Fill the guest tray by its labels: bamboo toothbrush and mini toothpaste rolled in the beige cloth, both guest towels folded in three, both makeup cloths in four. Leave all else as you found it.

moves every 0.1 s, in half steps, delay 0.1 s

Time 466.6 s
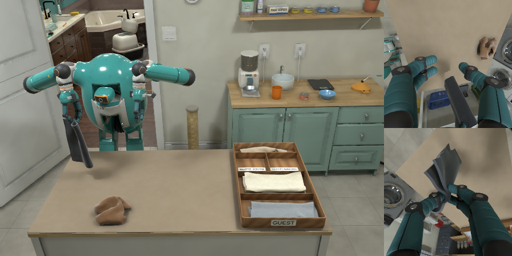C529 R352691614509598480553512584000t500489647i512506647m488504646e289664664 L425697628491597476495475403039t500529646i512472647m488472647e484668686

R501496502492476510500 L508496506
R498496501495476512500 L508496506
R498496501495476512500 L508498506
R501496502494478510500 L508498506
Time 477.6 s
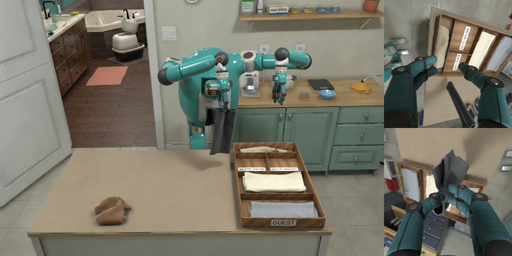C529 R530689631506595470483531594000t500489647i512506647m488504646e459659668 L604695663497596474514474404039t500529646i512472647m488472647e650667731

B500504501
B500503501
hold
B500501500
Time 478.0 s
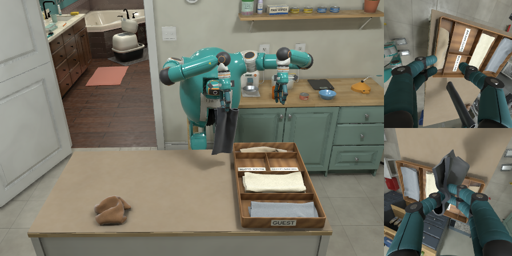C529 R532689631506595470482531594000t500489647i512506647m488504646e462659668 L606695663497596474514474404039t500529646i512472647m488472647e652667732

hold
hold
hold
hold
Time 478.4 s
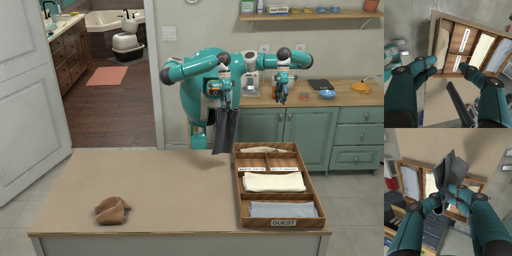C529 R532689631506595470482531594000t500489647i512506647m488504646e462659668 L606695663497596474514474404039t500529646i512472647m488472647e652667732

hold
hold
hold
hold
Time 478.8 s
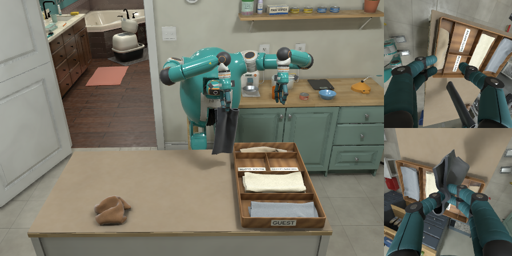C529 R532689631506595470482531594000t500489647i512506647m488504646e462659668 L606695663497596474514474404039t500529646i512472647m488472647e652667732

hold
hold
hold
hold
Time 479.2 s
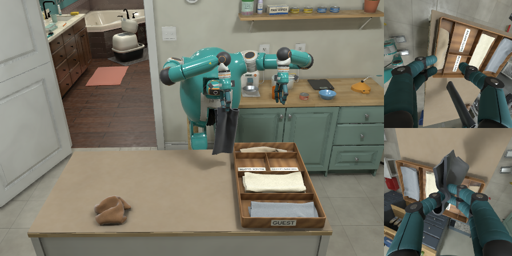C529 R532689631506595470482531594000t500489647i512506647m488504646e462659668 L606695663497596474514474404039t500529646i512472647m488472647e652667732

hold
hold
hold
hold
hold
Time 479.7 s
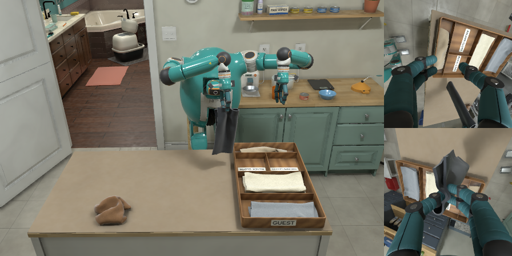C529 R532689631506595470482531594000t500489647i512506647m488504646e462659668 L606695663497596474514474404039t500529646i512472647m488472647e652667732

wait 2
E508500
E527500
E549500
E557500
E544500
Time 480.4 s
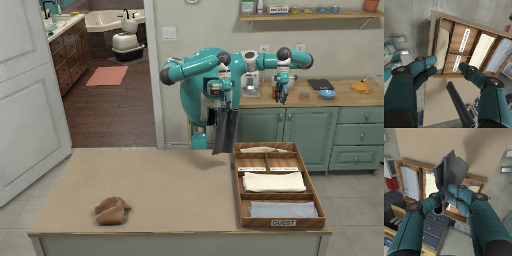C529 R532689631506595470482531594000t500489647i512506647m488504646e462659668 L606695663497596474514474404039t500529646i512472647m488472647e652667732

hold
hold
hold
hold
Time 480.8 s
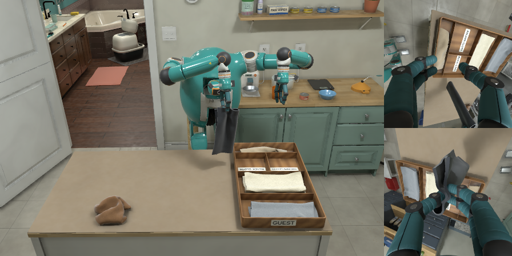C529 R532689631506595470482531594000t500489647i512506647m488504646e462659668 L606695663497596474514474404039t500529646i512472647m488472647e652667732

hold
hold
R528500503500506498500
R558502505503512496500
R584502507503514496500
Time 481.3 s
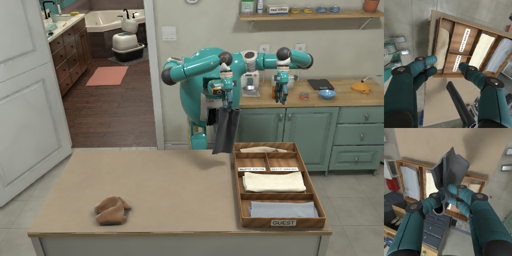C529 R538689631506595471487530595000t500489647i512506647m488504646e468659668 L606695663498596474514474404039t500529646i512472647m488472647e652667732

R596500508503518494500
R596500508503518494500
R586502508501516494500
R564508508501510496500
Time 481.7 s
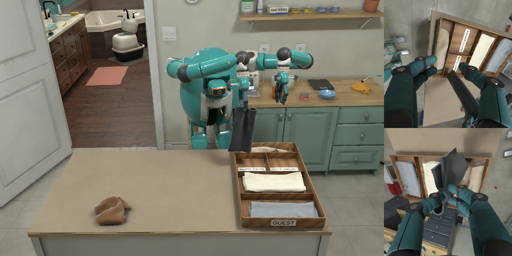C529 R559689633506596472500528596000t500489647i512505647m488504646e489657672 L606695663498596474514474404039t500529646i512472647m488472647e652667732

R541518508
R526534505498502498500
R516544503
R508530501
